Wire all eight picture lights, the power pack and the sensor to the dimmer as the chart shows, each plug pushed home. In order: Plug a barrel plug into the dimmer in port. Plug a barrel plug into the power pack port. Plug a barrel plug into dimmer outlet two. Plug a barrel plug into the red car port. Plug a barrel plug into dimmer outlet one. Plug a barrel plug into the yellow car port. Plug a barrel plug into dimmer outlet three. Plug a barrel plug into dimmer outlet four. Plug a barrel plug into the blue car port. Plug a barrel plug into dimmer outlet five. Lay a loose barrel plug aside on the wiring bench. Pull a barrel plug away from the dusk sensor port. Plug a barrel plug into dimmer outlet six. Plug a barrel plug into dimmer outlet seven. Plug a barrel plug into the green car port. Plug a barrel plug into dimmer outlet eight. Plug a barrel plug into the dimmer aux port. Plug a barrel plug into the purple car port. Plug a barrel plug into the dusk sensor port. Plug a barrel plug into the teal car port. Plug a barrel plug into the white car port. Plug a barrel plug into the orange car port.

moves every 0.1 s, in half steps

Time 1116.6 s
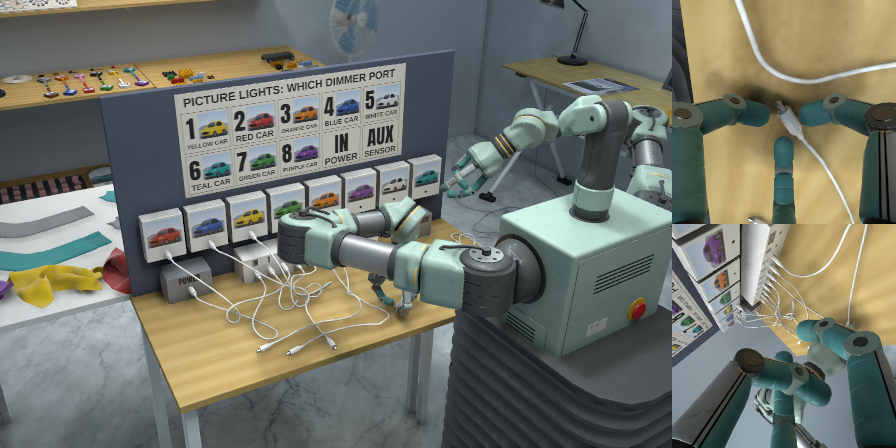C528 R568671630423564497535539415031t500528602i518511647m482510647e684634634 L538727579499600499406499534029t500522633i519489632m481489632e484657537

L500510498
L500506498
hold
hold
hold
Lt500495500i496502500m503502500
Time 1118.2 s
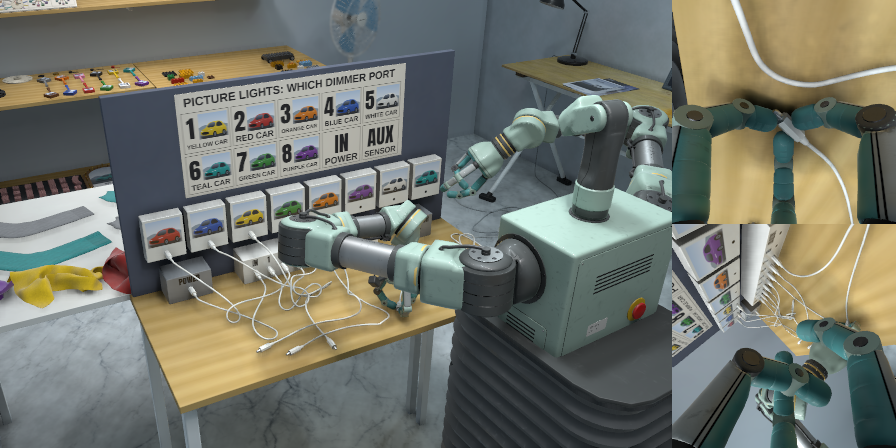C528 R568671630423564497535539415031t500528602i518511647m482510647e684634634 L538729580499600499406499534014t500516632i512492631m488493631e484658537

Li497503499
hold
hold
L500490498
L500482498
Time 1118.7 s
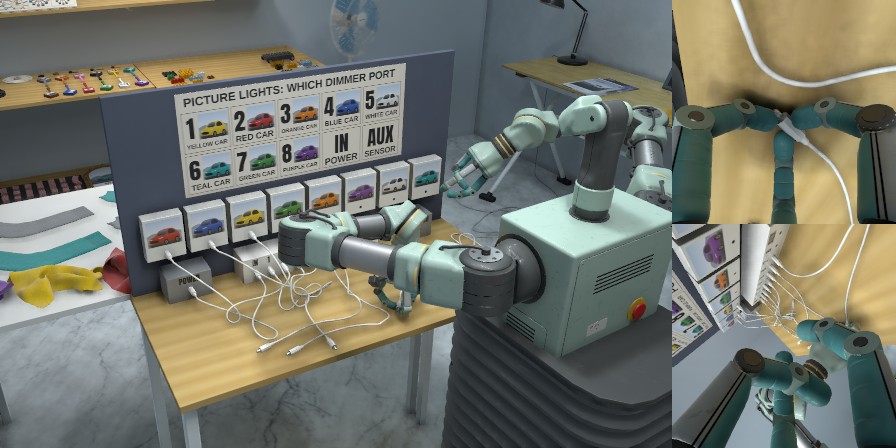C528 R568671630423564497535539415031t500528602i518511647m482510647e684634634 L538728580499600499406499534013t500516633i512492632m488493631e484658537

L500476498t500496498i498504498
L500476498
L500476498
L500478498
L500484498i498504498m501501500
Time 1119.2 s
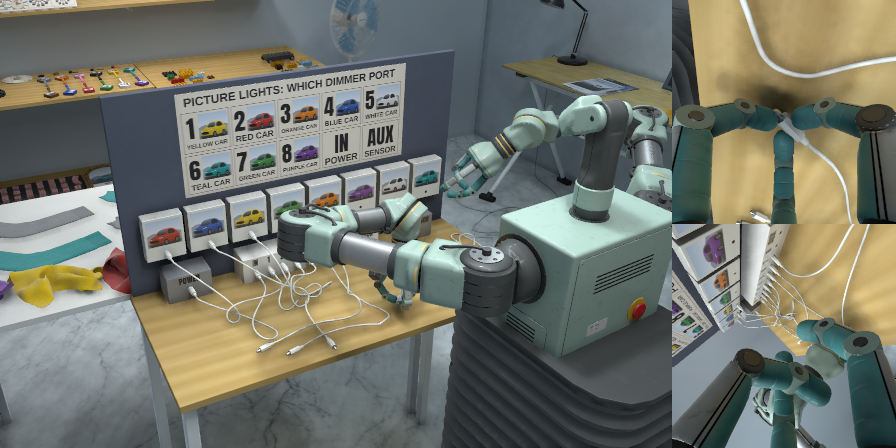C528 R568671630423564497535539415031t500528603i518511647m482510647e684634634 L538723580499600500406499534013t500516633i512493632m488493631e484655537

hold
hold
hold
hold
R495498495500500502500 L490486500500508500500
R488500491499498504500 L481474502500518500500
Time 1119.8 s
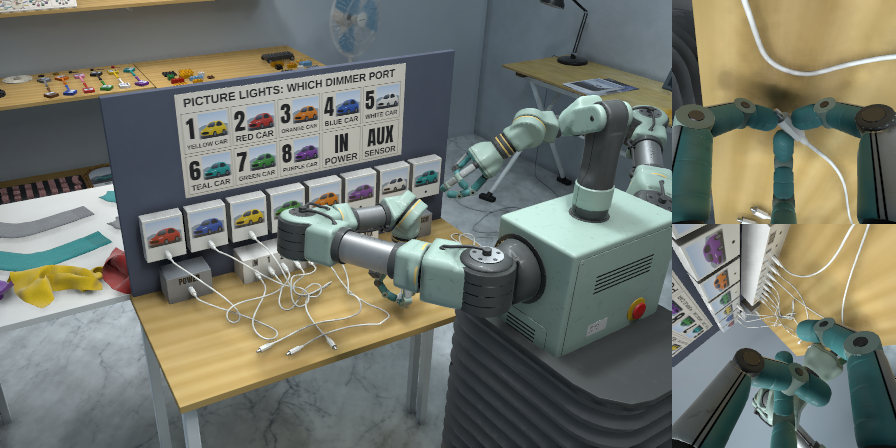C528 R568671630423563497535539415031t500528602i518511647m482510647e683634634 L538722580499600499406499535013t500516633i512493632m488493632e484654536

R481502485499498504500 L470462505501526502500
R477502482499498504500 L466456506501534502500t500496497m500502499
R473502482499498506500 L463452508503536505500
R473502482499498506500 L465454508503538505500
R473502482497498505500 L471456512504538507500
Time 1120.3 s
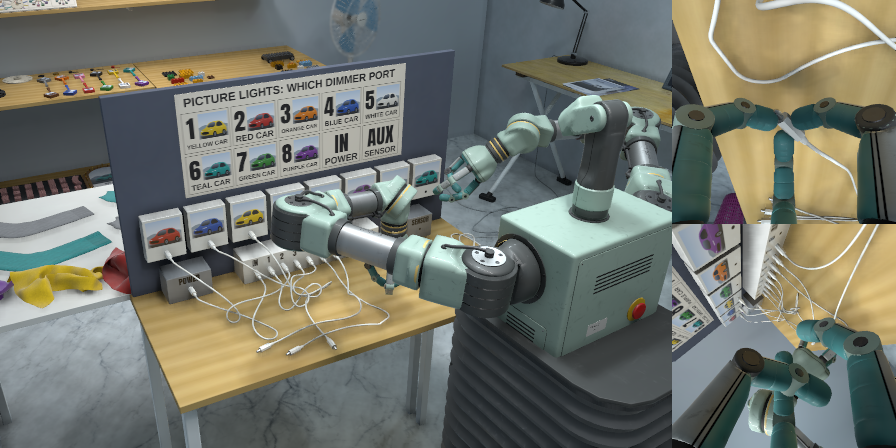C528 R562672626420560495535539415031t500528602i518511647m482510647e679636636 L530713582497600501418497557013t500516632i512493632m488493632e482645532

R475502482497496505500 L476460517504538507500
R475502484 L479462520506538508500
R475502484499498506500 L483464519507538506500
R473502482499498506500 L483464519509538506500
R473502482499498506500e474506506 L483466519511536507500
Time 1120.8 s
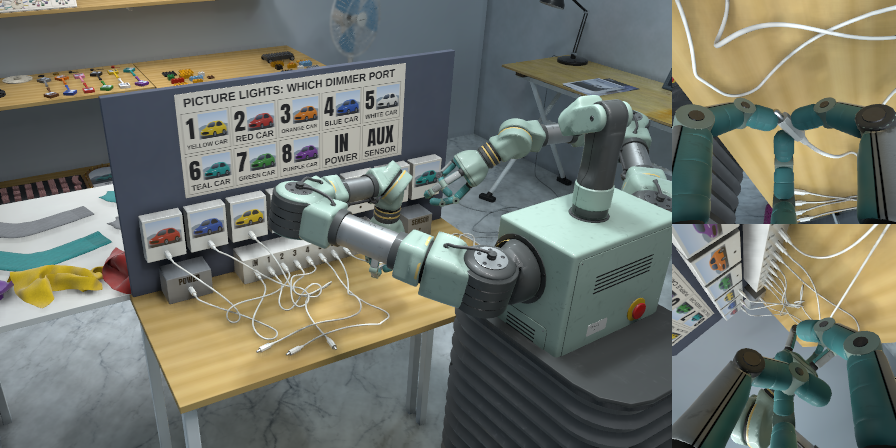C528 R556673623418557492535539415031t500528602i518511647m482510647e674638637 L525705586493599508439490579013t500516632i512493632m488493632e482637530

R473502482499496506500 L483468519513536507500
R473502482499498506500 L486470517513536507500
R473502482497498505500 L488470518513536507500
R473502482497498505500 L488472518513536507500
R475502482497498505500 L488474518515534506500
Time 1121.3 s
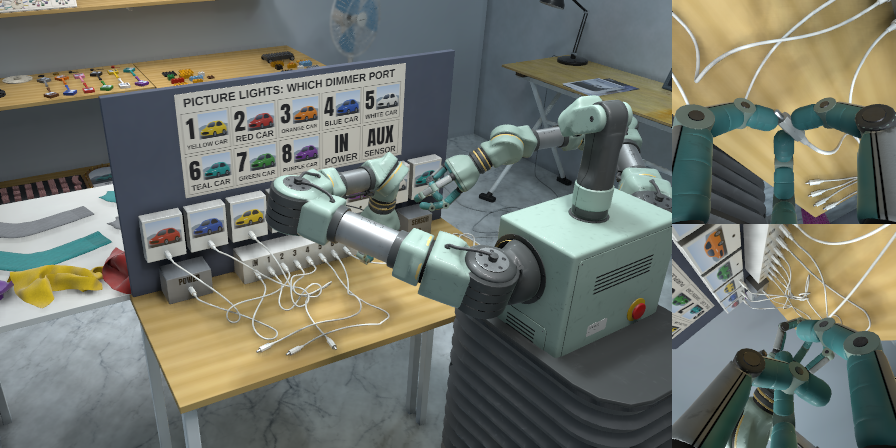C528 R550674619416554489536539415031t500528603i518511647m482510647e669639638 L521699591491598519464479591013t500515632i512493632m488493632e481633526

R475504482499498506500 L488476518516534504500
R475502482499498504500 L488476516518534502500
R473502483499498504500 L488478516518536502500
R473502483497498505500e470508503 L490480516518536502500
R473504482497496505500 L490480518518534502500
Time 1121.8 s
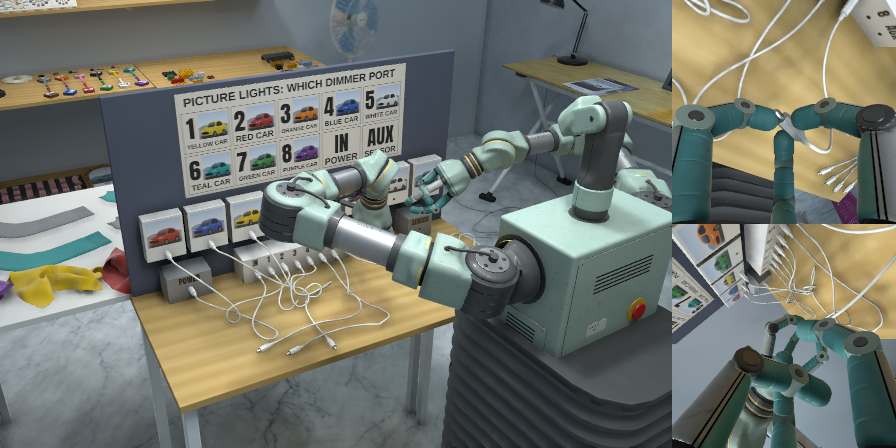C528 R544675616415551487536539415031t500528602i518511647m482510647e663642639 L518694596496594534491466594013t500515632i512493632m488493632e479634520

R475502482497496505500 L490482518518534500500
R475502482497498505500 L490484516519534498500
R475502484497498505500 L492484517519534498500m499502500
R475504484 L492484519521532497500
R479504485499498504500 L492484519521532497500
